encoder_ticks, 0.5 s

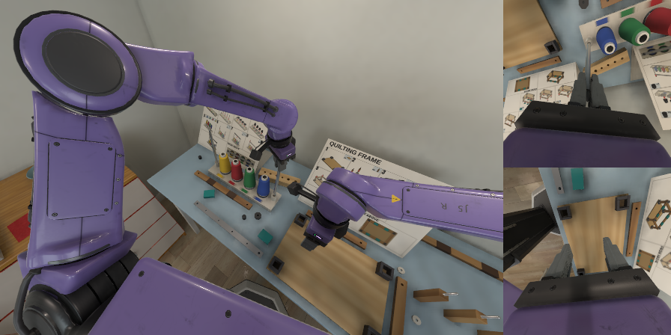R joints 117 40 75 134 79 94 -14, 320 -80 1031, 0 0 -100, 97 -26 0, 58. L joints 143 8 35 98 -16 -56 13, 515 51 1052, 12 -12 -98, 71 71 0, 11. Torso joints 780. Base. Camera 123 25 1492, 61 21 -76, 32 -95 0
3381,2500,2904,3568,2950,3114,1893,58,3676,2142,2449,3160,1868,1409,2197,11,780,0,0,2048

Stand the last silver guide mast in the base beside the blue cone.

3381,2500,2904,3568,2950,3114,1893,58,3663,2135,2441,3165,1855,1434,2192,0,780,0,0,2048
